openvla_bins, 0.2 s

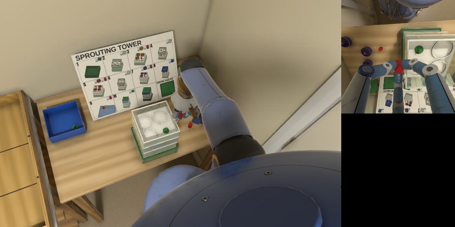R 38 4 952, -8 48 87, -98 -18 1, 12, tips 0 -12 146, 13 8 146, -13 8 146. Base. Camera 1047, 9 -49 -86

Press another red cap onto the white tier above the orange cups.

105 140 120 126 142 152 1 128 128 128 128 128 128 128 128 128 128 128 128
